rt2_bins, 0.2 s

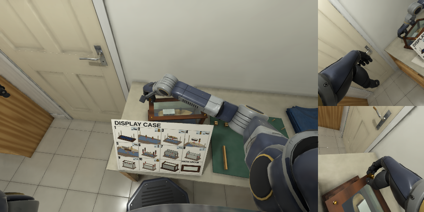R 546 -29 969, 1 0 -100, 88 47 1, 10, tips 15 34 123, 24 57 125, 7 60 124, -10 40 62, -21 39 57. L 374 413 1259, 18 -11 -98, -85 49 -21, 66, tips 15 -6 125, 21 -87 125, 4 -87 125, -12 -88 122, -27 -89 109. Base. Head -9 56. Camera 98 -9 1578, 55 -8 -83, -15 -99 0

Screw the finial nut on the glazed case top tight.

0 129 129 128 129 127 78 255 128 130 127 128 127 127 127 127 127 128 129 127 127 129 127 128 128 128 128 128 128 80 128 128 128 128 128 128 128 128 128 128 128 128 128 128 128 128 128 128 128 128
